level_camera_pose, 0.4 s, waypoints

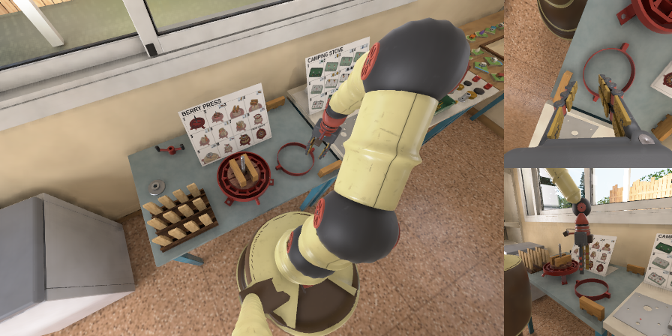R 284 775 494, -1 100 -1, -83 -1 55, 46. Base. Camera 1707, 0 88 47, 100 0 0
R571694374499600499417499555046 B500500500

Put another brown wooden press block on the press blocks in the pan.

R606714375500600500452500588046
